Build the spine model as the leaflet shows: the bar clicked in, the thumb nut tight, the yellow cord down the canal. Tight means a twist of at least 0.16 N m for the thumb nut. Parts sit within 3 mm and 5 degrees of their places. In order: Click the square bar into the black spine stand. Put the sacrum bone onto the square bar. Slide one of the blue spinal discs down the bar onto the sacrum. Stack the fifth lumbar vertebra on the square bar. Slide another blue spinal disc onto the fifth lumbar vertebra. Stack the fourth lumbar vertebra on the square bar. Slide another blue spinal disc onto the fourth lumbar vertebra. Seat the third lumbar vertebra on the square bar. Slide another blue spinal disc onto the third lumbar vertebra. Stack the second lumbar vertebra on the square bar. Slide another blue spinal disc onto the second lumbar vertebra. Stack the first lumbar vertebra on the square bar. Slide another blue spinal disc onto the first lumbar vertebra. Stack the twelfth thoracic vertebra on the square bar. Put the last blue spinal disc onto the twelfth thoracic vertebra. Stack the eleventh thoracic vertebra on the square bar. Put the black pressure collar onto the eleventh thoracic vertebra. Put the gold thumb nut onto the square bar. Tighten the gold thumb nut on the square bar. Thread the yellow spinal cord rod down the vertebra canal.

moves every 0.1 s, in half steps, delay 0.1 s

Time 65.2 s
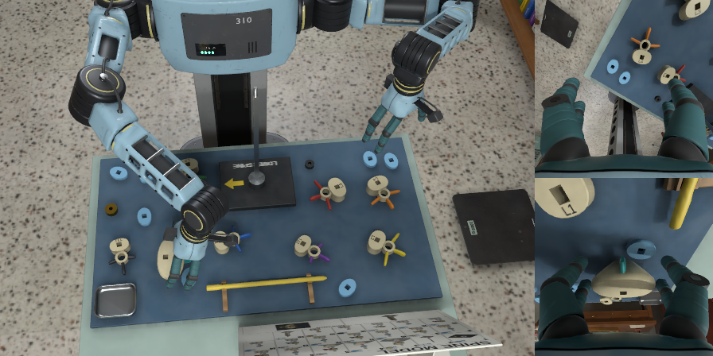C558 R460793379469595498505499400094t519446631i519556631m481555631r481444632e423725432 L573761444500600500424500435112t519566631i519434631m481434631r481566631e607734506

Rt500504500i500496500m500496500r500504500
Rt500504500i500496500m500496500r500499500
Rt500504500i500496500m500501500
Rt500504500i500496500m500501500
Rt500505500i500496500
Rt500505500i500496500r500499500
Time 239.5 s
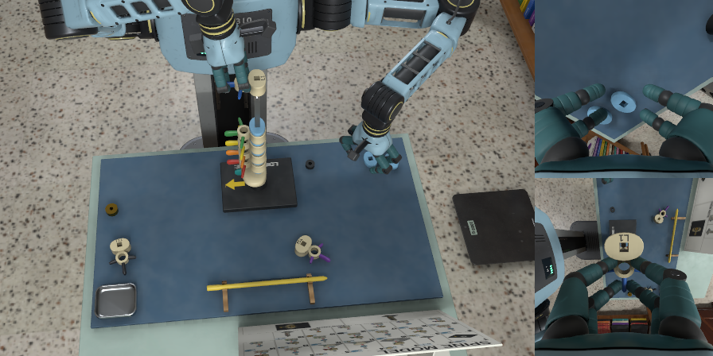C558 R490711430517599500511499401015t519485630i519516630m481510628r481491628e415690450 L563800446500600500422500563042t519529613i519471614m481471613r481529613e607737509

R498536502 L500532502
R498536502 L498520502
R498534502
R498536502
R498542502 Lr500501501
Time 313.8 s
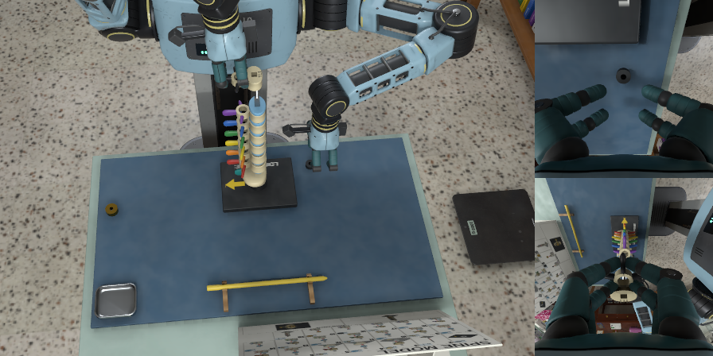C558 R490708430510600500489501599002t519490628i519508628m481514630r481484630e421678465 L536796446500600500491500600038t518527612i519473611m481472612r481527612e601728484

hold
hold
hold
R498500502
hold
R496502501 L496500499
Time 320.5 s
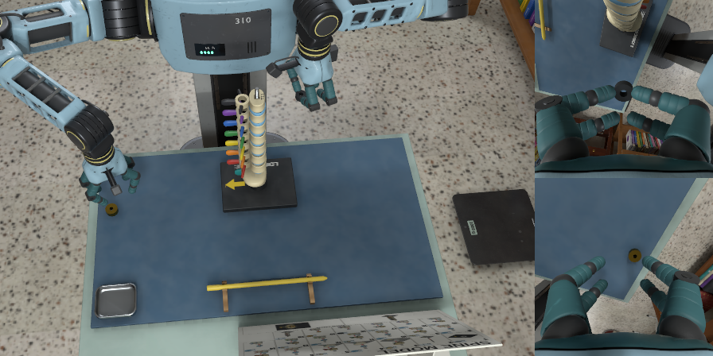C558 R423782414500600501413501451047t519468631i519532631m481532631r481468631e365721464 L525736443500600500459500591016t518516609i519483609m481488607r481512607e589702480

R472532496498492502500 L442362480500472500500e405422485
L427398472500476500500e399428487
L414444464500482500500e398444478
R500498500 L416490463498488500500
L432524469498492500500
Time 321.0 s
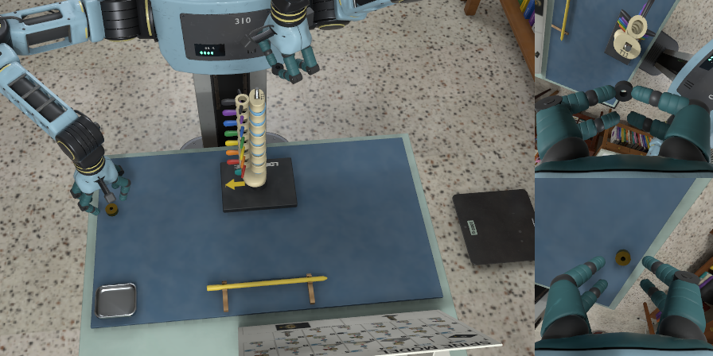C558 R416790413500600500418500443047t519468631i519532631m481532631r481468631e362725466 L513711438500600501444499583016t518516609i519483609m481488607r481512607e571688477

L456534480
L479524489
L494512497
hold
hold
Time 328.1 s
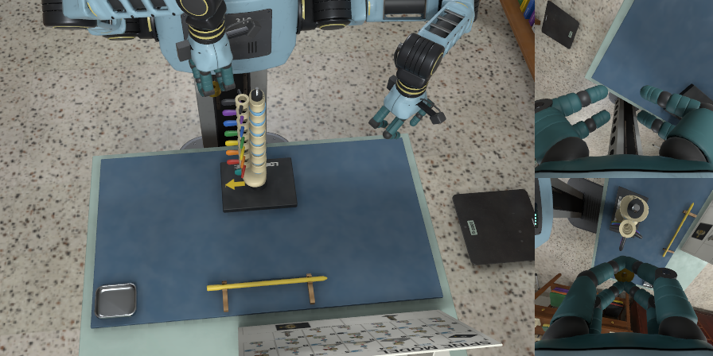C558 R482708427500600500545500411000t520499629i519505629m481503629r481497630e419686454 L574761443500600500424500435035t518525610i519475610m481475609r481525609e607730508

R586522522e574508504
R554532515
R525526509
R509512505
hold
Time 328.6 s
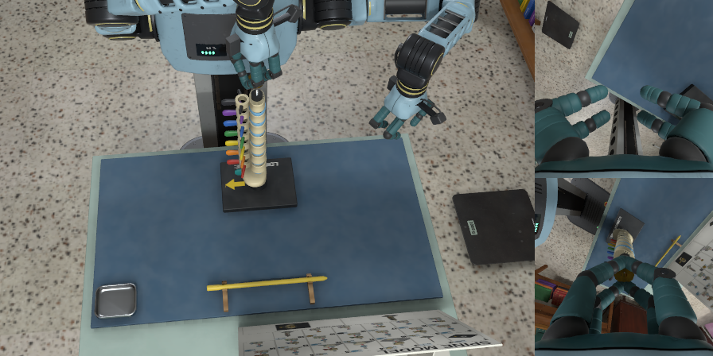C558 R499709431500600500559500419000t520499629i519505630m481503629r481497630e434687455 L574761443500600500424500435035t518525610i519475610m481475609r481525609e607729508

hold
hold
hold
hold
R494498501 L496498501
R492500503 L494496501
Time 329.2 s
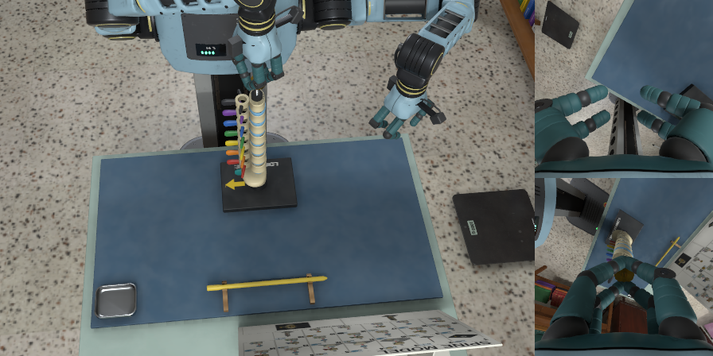C558 R500710431500600500559499419000t520499629i519505630m481503629r481497630e434687455 L574761443500600500424500435035t518525610i519475610m481475609r481525609e607730508

hold
L494498501
L496498501
hold
hold
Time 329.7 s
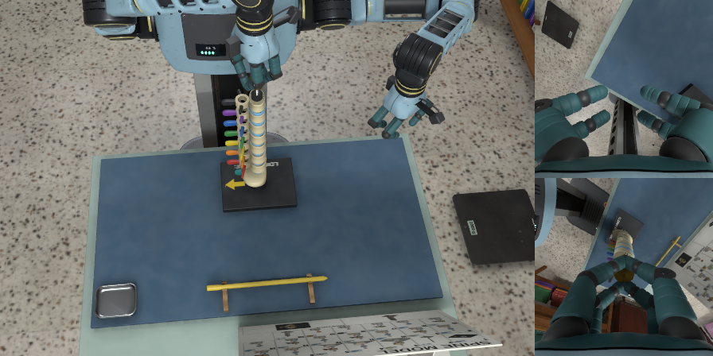C558 R499710431501600500559499419000t520499629i519505630m481503629r481497630e433687455 L574761443500600500424500435035t518525610i519475610m481475609r481525609e607729508

R498506502504498501500
R500512502506498501500
R500518502
R498518502504500501500
R497518504
R496516503
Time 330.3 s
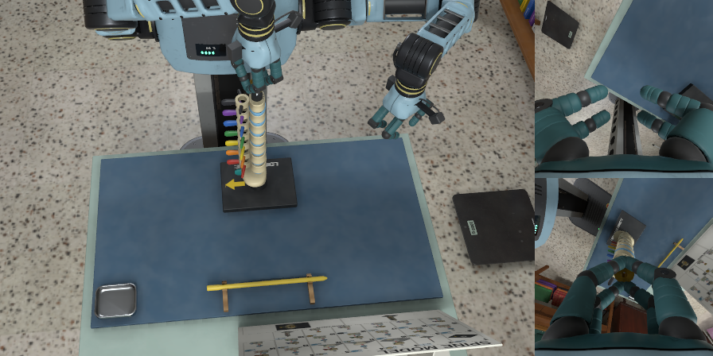C558 R500712431500600502559502419000t520499629i519505630m481503629r481497630e433688454 L574761443500600500424500435035t518525610i519475610m481475609r481525609e607729508

hold
hold
R498500502
hold
hold
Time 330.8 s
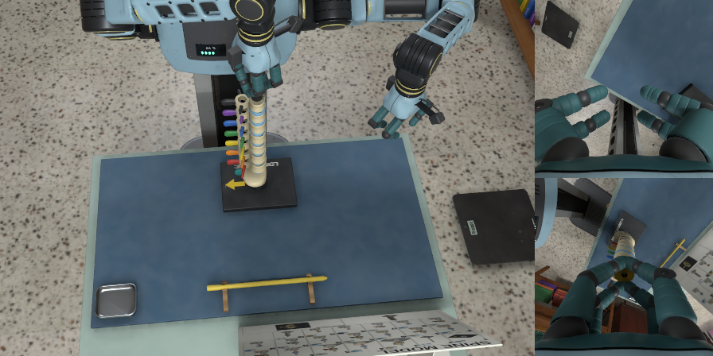C558 R500715431500600503559502419000t520499629i519506630m481503629r481497630e432688453 L574761443500600500424500435035t518525610i519475610m481475609r481525609e607729508

hold
hold
R497500504500522500500
R497500504500550500500
R497500504500586500500e496486516
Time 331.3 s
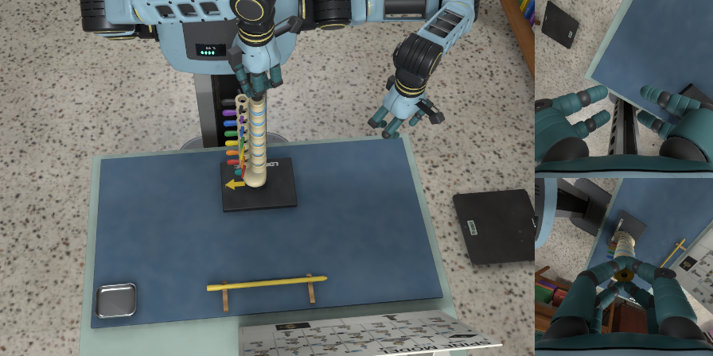C558 R500715431500600503557503418000t520499629i519506630m481503629r481497630e432688453 L574761443500600500424500435035t518525610i519475610m481475609r481525609e607729508

R497500504500614500500
R497500504500634500500r500510495
R497500504500642500500e494476527
R497500504498644500500
R497500504498644500500m500490495
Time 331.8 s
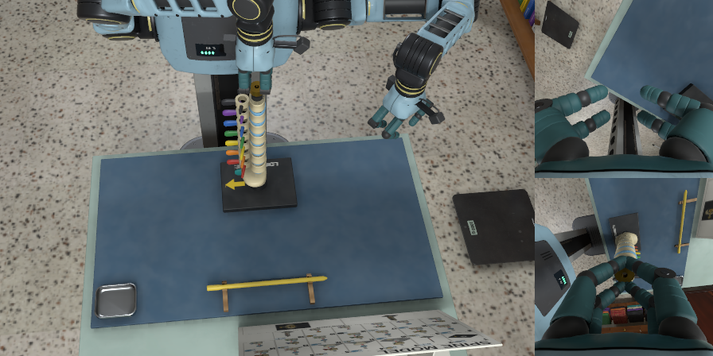C558 R500715431502600503485503401000t520499629i519506630m481504630r481498630e431685457 L574761443500600500424500435035t518525610i519475610m481475609r481525609e607729508

R497500504498646500500e503476535
R498500502500646500500
R498500502500646500500e513478540
R497500504500644500500
R497500504500644500500
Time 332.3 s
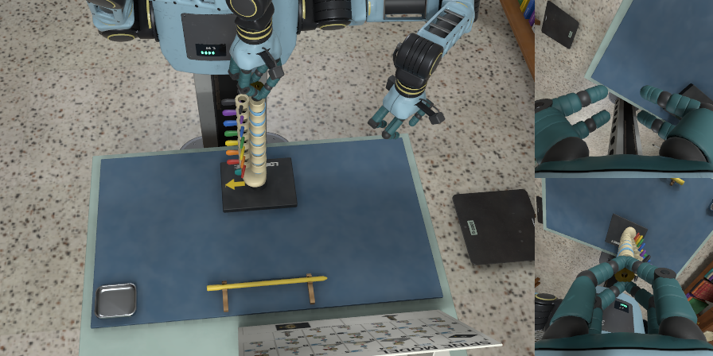C558 R500715431503600500408502461000t520498629i519506630m481504630r481498630e432680464 L574761443500600500424500435035t518525610i519475610m481475609r481525609e607729508

R497500504500644500500
R498500502500644500500e514494516
R498500502500644502500e513500506
R498500502500646502500e512502498
R498500502500646502500e511504495
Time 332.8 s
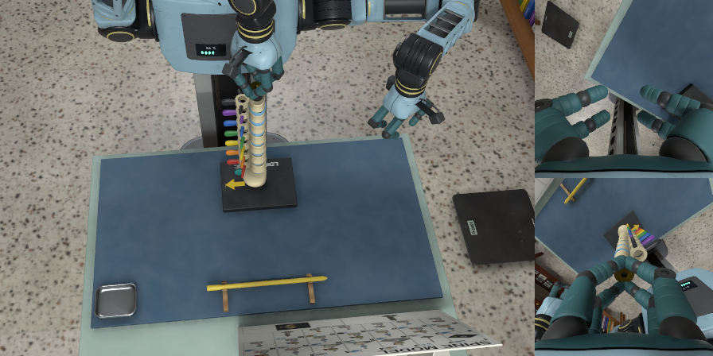C558 R500715431501600498419502558000t520498630i519505630m481504630r481498630e434677469 L574761443500600500424500435035t518525610i519475610m481475609r481525609e607729508

R498500502498646500500
R498500502500644500500e512504500
R498500502500644500500e511506495
R498500502500644500500e511508493
R498500502500646502500e509506495
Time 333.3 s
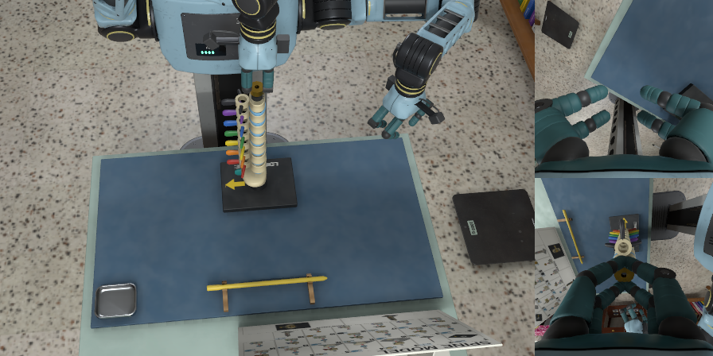C558 R500715431498600498507502600000t520498630i519505630m481504630r481498630e436678469 L574761443500600500424500435035t518525610i519475610m481475609r481525609e607729508

R496500501500646500500e507506493
R496500503500646500500e503506490
R496500503500640500500
R496500503500622500500
R497500504500596500500
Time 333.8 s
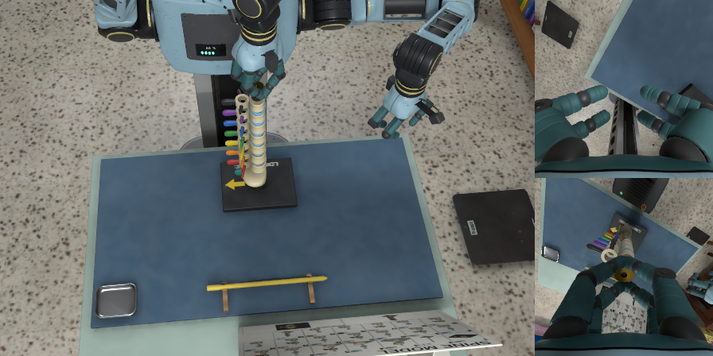C558 R500715431497600501589502546000t520498630i519505630m481504630r481498630e437679468 L574761443500600500424500435035t518525610i519475610m481475609r481525609e607729508

R497500504500560500500
R498500502500530500500
hold
hold
hold
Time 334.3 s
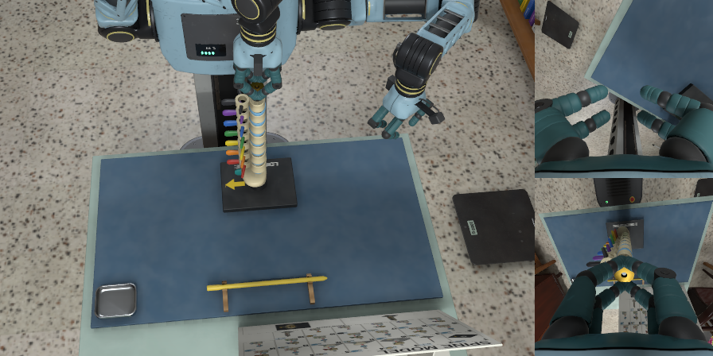C558 R500715431498600502600502504000t520497630i519505630m481504630r481498630e438678470 L574761443500600500424500435035t518525610i519475610m481475609r481525609e607729508

Ri500490495
Rt499502499i500495497m500495498r500504498
Rt499493500i500504499m500505500r500493500
Rt499486501i500511501m500512501r500486501
Rt499485502i500513502m500514502r500484502
Rt499488501i500513502m500513502r500485502
Rt499496501i500506501m500506501r500493501
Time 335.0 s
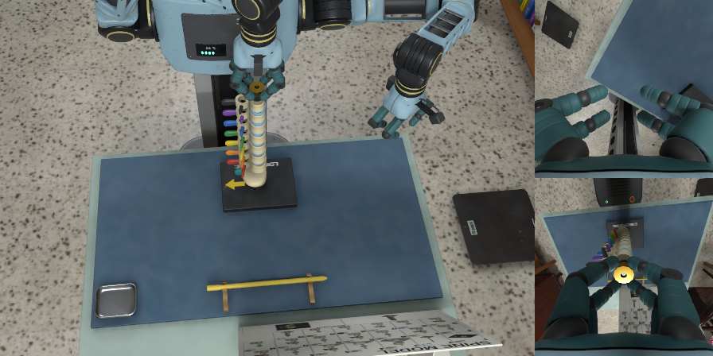C558 R500715431498600502600502504014t519484631i519514631m481514631r481486631e438678470 L574761443500600500424500435035t518525610i519475610m481475609r481525609e607729508

Ri500502500m500501500r500498500
R497498504500496500500t500501500i500499500
R497498504500478500500r500501500
R497500504500452500500
R498500502500414500500
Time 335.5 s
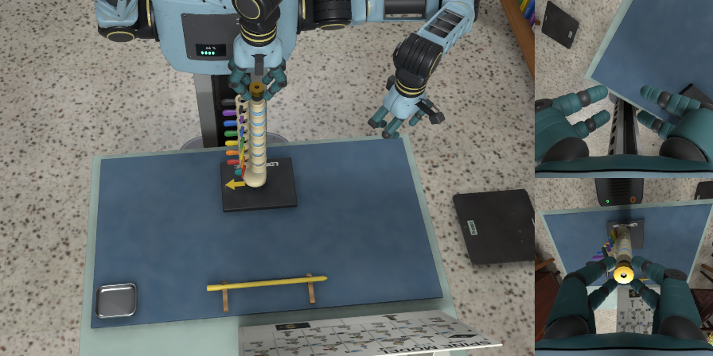C558 R500715431497600502600502510019t518482631i519518631m481517631r481482631e438678470 L574761443500600500424500435035t518525610i519475610m481475609r481525609e607729508

R498500502500382500500
R498500502500364500500
R497500504500356498500
R497500504500354500500
R497500504500352500500
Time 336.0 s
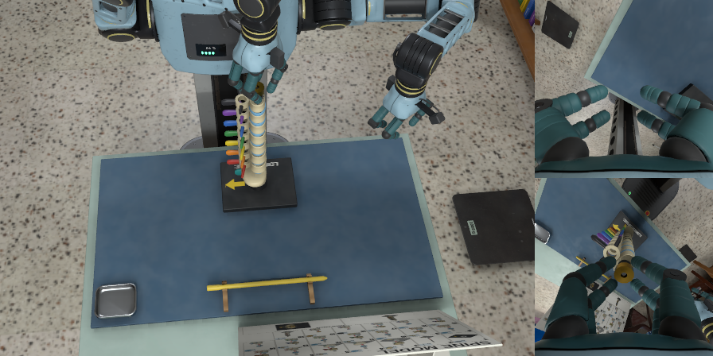C558 R500715431497600499559502581019t518483631i519517631m481517631r481483631e435680465 L574761443500600500424500435035t518525610i519475610m481475609r481525609e607729508

R498500502500352500500
R497500504500352500500e490516472
R497500504500352500500
R496498503500352500500
R496500503500352500500
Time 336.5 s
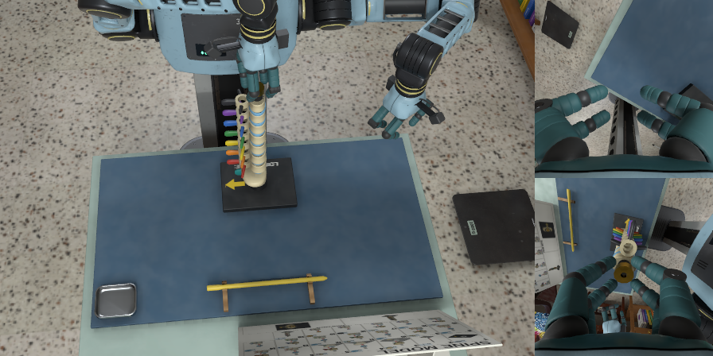C558 R500715431499600497460502591019t518483631i519517631m481517631r481483631e432684459 L574761443500600500424500435035t518525610i519475610m481475609r481525609e607729508

R496500501500354498500
R498500502502354498500
R497500504502352500500e499522474
R497500504500352500500
R496500503500352500500e499510490
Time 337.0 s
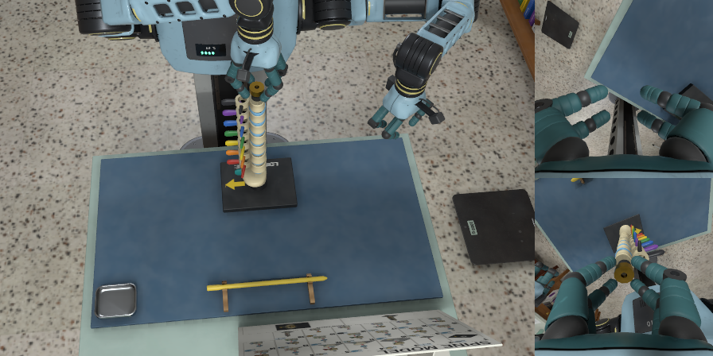C558 R500715431502600498402502522019t518483631i519517631m481517631r481483631e431689452 L574761443500600500424500435035t518525610i519475610m481475609r481525609e607729508

R496500501500352498500e501504496
R496498501500352498500e502502500
R496498501500352498500e504502499
R496498501500352500500e506504497
R496500501500352500500e508502499
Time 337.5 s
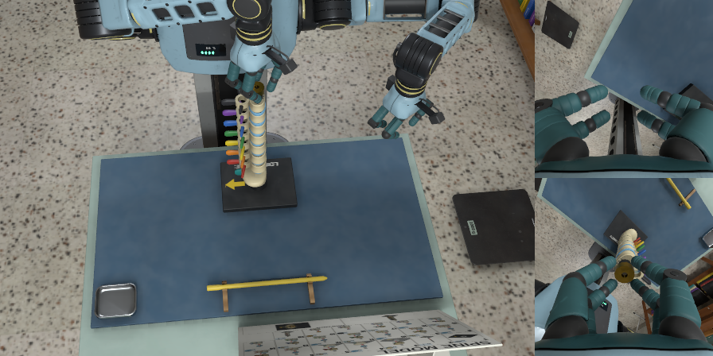C558 R500715431503600501440502420019t518483631i519517631m481517631r481483631e430690451 L574761443500600500424500435035t518525610i519475610m481475609r481525609e607729508

R498500502500352500500e508498503
R498500502500352500500e510500503
R498500502500356500500e509496505
R498500502500376500500
R498500502500402500500
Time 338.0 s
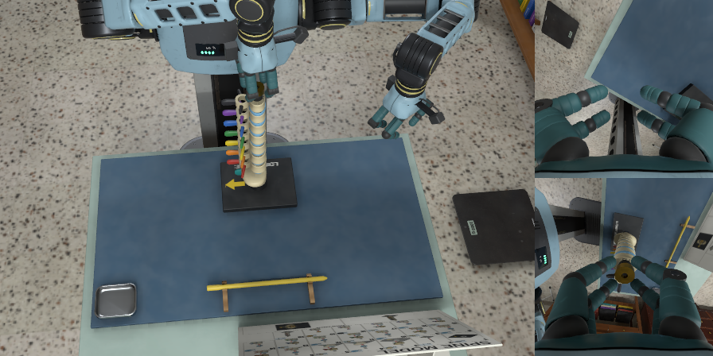C558 R500715431500600503538502408019t518483631i519517631m481517631r481483631e432690451 L574761443500600500424500435035t518525610i519475610m481475609r481525609e607729508

R496500501500440500500e506504499
hold
R496498501500490500500
R498498502
hold
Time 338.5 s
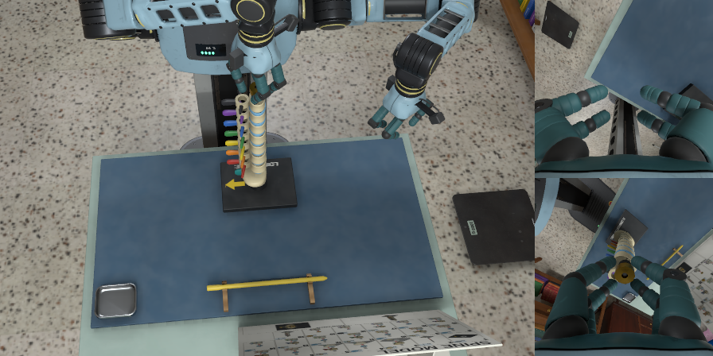C558 R499715431499600503568502426019t518483631i519517631m481517631r481483631e432690451 L574761443500600500424500435035t518525610i519475610m481475609r481525609e607729508

hold
Rt500505500i500495500m500495500r500506500
hold
Rt500505500i500495500m500495500
Rt500505500i500494500m500495500r500506500
Rt500505500i500495500m500495500r500506500
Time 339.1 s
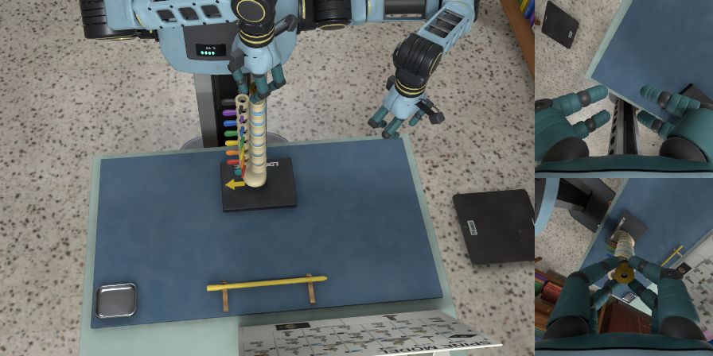C558 R499715431499600503568503427010t518487631i519513631m481513631r481488631e433690451 L574761443500600500424500435035t518525610i519475610m481475609r481525609e607729508

Rt500505500i500494500m500495500r500506500
Rt500505500i500494500m500495500r500505500
Rt500503500i500496500m500497500r500502500
Rt500503498i500494497m500495497r500506497
Rt500506496i500490494m500490494r500510494
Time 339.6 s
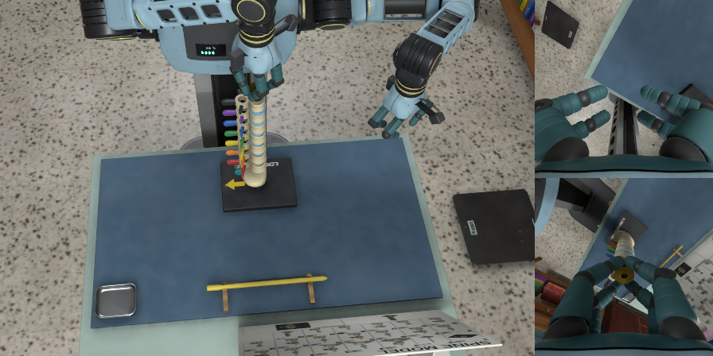C558 R500715431499600503568502427000t519493632i519508632m481508632r481493632e433690451 L574761443500600500424500435035t518525610i519475610m481475609r481525609e607729508

Rt500508495i500487492m500487493r500513492
Ri500489494m500488494r500512494
Ri500488495
Rt500506498i500490496m500490496r500510496
R496498503500512498500t500505499i500492497m500492497r500508497
R496498503500534498500
R496498503500568500500t500505498
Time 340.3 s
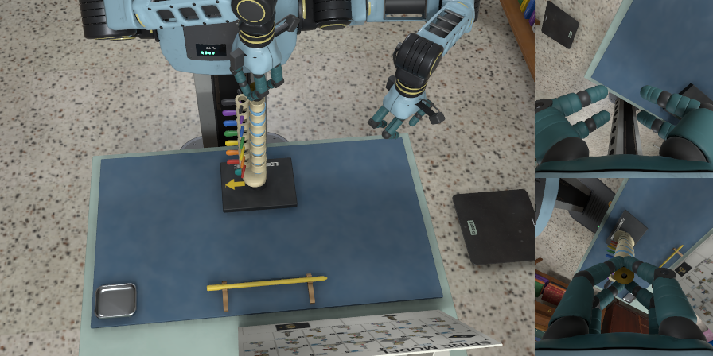C558 R500715431500600503566502425000t519494631i519506631m481507631r481495631e432690451 L574761443500600500424500435035t518525610i519475610m481475609r481525609e607729508

R497498504500602500500m500491496
R497498504500628500500i500491496e495478522
R497498504500640500500t500506497i500490495m500489495r500510495
R496498503500646500500t500507497i500489495m500488495r500511495
R497498504500646500500t500508496i500487494m500487494r500512494e496474530
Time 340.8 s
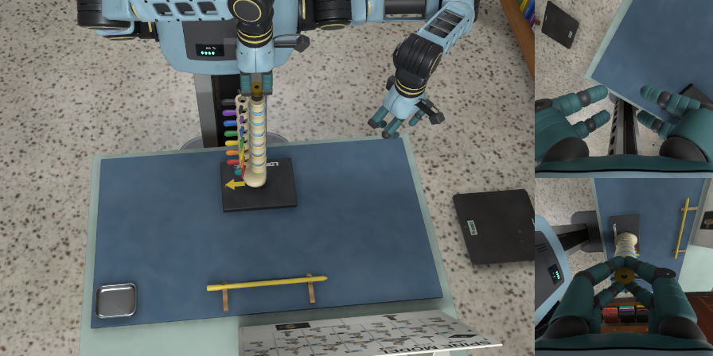C558 R500715431502600503495503400000t519494631i519506631m481508631r481495631e431687454 L574761443500600500424500435035t518525610i519475610m481475609r481525609e607729508

R497498504498648500500
R497498504498648500500
R497498504498648500500e507476537
R497498504500646500500
R497498504500646500500
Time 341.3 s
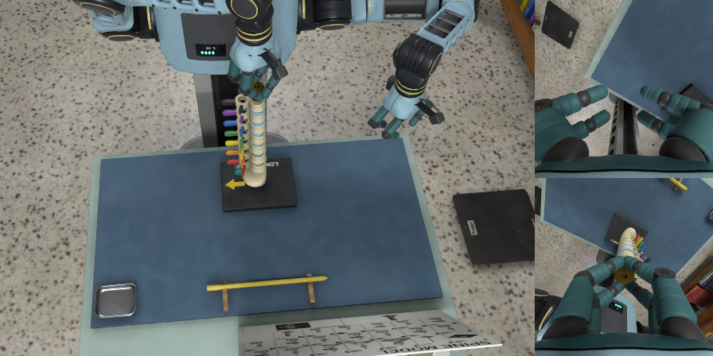C558 R500716431503600500411502454000t519494630i519506631m481507631r481496631e430682460 L574761443500600500424500435035t518525610i519475610m481475609r481525609e607729508

R497498504500648500500e517478541
R497498504498648500500
R497498504498648502500e520486531
R497498504498646500500e518494517
R498498502500646500500e515500506
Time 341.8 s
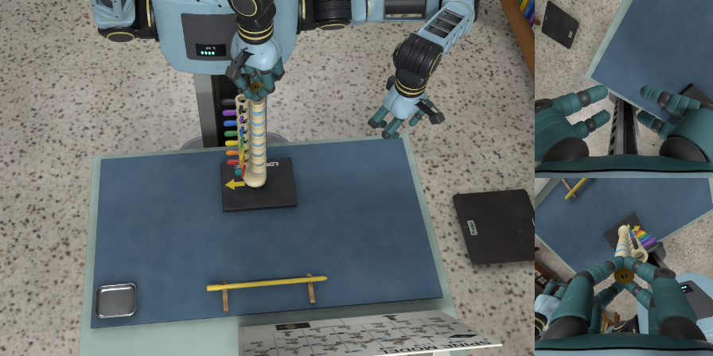C558 R500716431501600498410502544000t519494630i519506631m481507631r481496631e433678468 L574761443500600500424500435035t518525610i519475610m481475609r481525609e607729508

R498498502500648500500e514502500
R498498502500648500500e513504494
R498500502500648500500
R498500502500646500500e512504498
R498498502500646500500e511506495
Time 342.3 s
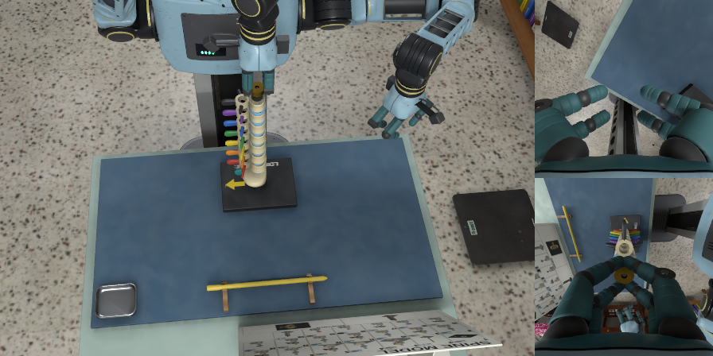C558 R500716431498600498502502600000t519494630i519506631m481507631r481496631e435678469 L574761443500600500424500435035t518525610i519475610m481475609r481525609e607729508

R498498502500648500500e507508491
R496498501500648500500e509506493
R496498501500648500500e507504495
R496498501500634500500
R496500503500612500500
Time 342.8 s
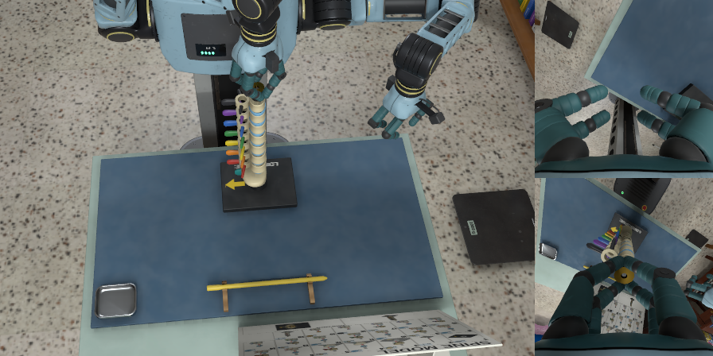C558 R500716431497600500587502549000t519494630i519506631m481507631r481496631e437678468 L574761443500600500424500435035t518525610i519475610m481475609r481525609e607729508

R497498504500580500500
R498498502500546500500
R498498502
Rt499505498i500492496m500491496r500508496
hold
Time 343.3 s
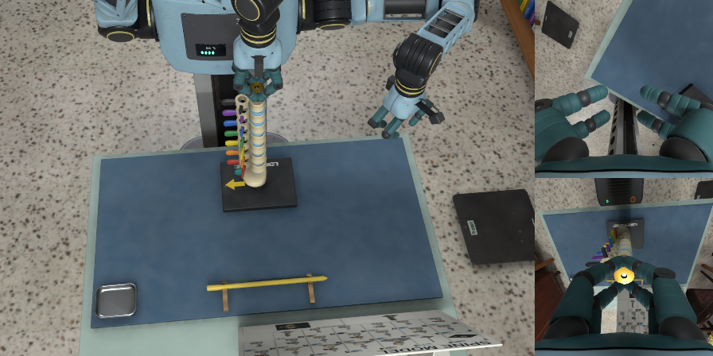C558 R500716431498600502600502506000t519494630i519506631m481507631r481496631e438678470 L574761443500600500424500435035t518525610i519475610m481475609r481525609e607729508

hold
Rt500502499i500497498m500496498r500502498
Rt500499500i500501500m500501500r500498500
Rt500489500i500511500m500510500r500488500
Ri500511500
Rt500490500i500512500m500509500r500488500
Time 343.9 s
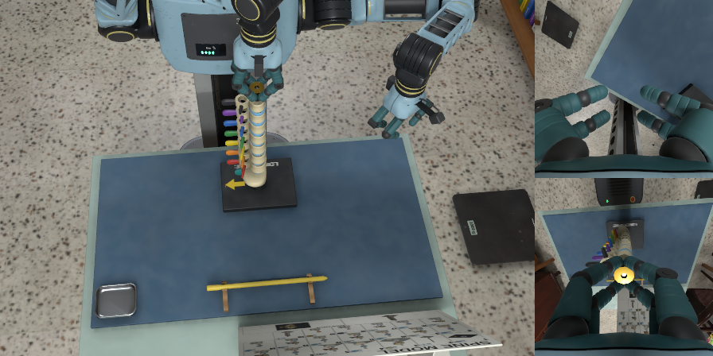C558 R500716431498600502600502506005t519489631i519510631m481511631r481490631e438678470 L574761443500600500424500435035t518525610i519475610m481475609r481525609e607729508

Rt500496500i500507500m500504500r500494500
Rt500499500i500502500r500498500
Ri500499500
R497500504500488500500
R497500504500466500500
R497500504500432500500
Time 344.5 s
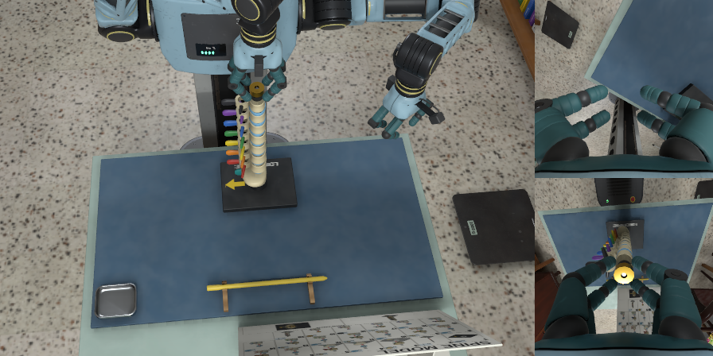C558 R500716431498600502600502507019t519482631i519518631m481517631r481482631e438678470 L574761443500600500424500435035t518525610i519475610m481475609r481525609e607729508

R498500502500398500500
R498500502500372500500
R498498502500358500500
R497498504500354500500
R497500504500354500500
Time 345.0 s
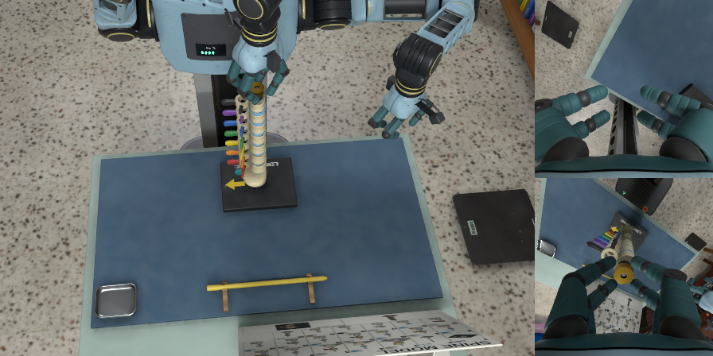C558 R500716431497600500572502569019t519482631i519517631m481517631r481482631e435680465 L574761443500600500424500435035t518525610i519475610m481475609r481525609e607729508

R497500504500354500500
R497500504500354500500e488518470
R497498504500352500500
R497498504500352500500
R497498504500352500500
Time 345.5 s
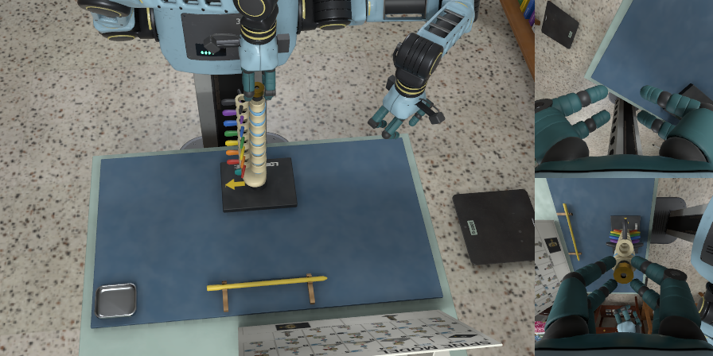C558 R500716431498600498488502599019t519483631i519517631m481517631r481482631e432683459 L574761443500600500424500435035t518525610i519475610m481475609r481525609e607729508

R496500501502354500500e494522473
R496500501502354500500
R496500501500354500500
R496500503500352498500
R496500503500352498500e498516482
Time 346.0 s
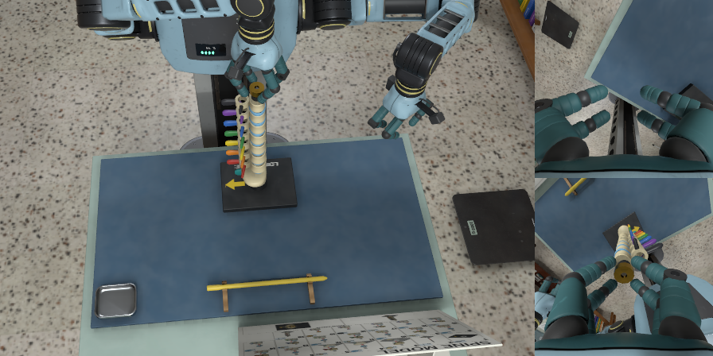C558 R500716431501600498408501540019t519482631i519517631m481517631r481482631e431688453 L574761443500600500424500435035t518525610i519475610m481475609r481525609e607729508

R496500501500352498500e499510490
R496498501500354500500e502502498
R496498501500354500500e505506495
R496498501500354500500e506502499
R498500502500352500500e506502499
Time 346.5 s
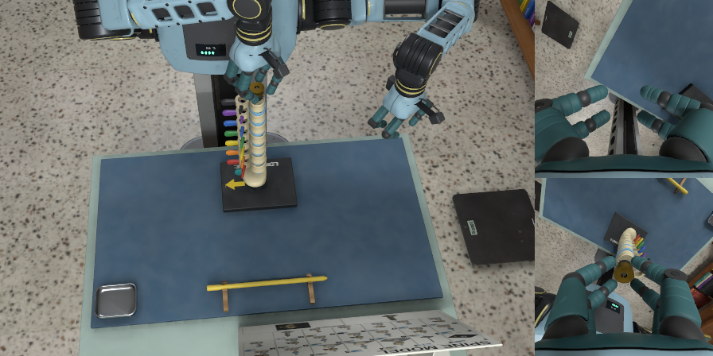C558 R500716431502600500426502433019t519482631i519517631m481517631r481482631e430690451 L574761443500600500424500435035t518525610i519475610m481475609r481525609e607729508

R498500502500352500500e508500503
R498500502500352500500e509498505
R498500502502352500500e509498505
R498498502502366500500e509496507
R498498502500388500500
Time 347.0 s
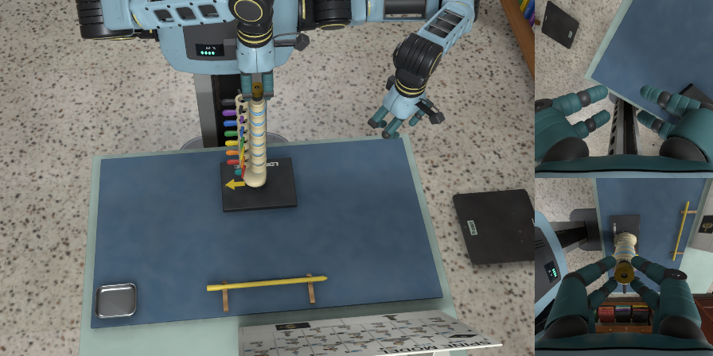C558 R500716431501600502520502402019t519483631i519517631m481517631r481482631e431690451 L574761443500600500424500435035t518525610i519475610m481475609r481525609e607729508

R496498501500420500500
hold
hold
R498500502
hold
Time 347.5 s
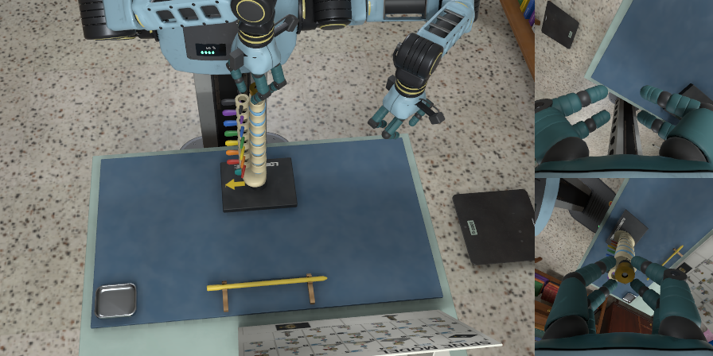C558 R499716431499600503568503427019t519483631i519517631m481517631r481482631e432690451 L574761443500600500424500435035t518525610i519475610m481475609r481525609e607729508

hold
Rt500504500i500496500m500496500r500504500
hold
Rt500504500i500496500m500496500
Rt500504500i500496500m500496500r500504500
Rt500504500i500496500m500496500r500504500
Rt500504500i500495500m500496500r500504500
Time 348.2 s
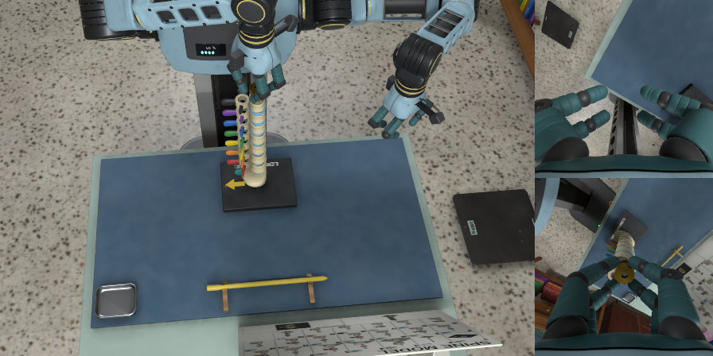C558 R499716431499600503568503427010t519487631i519513631m481513631r481486631e432690451 L574761443500600500424500435035t518525610i519475610m481475609r481525609e607729508

Rt500504500i500501500m500496500r500504500
Rt500504500i500501500m500496500r500504500
Rt500504500m500496500r500504500
Rt500499500m500501500r500504500
Rt499500500i500499500m500499500
Rt500503498i500494497m500494497r500504498
R498500502500512500500t500507497i500489496m500488495r500507496
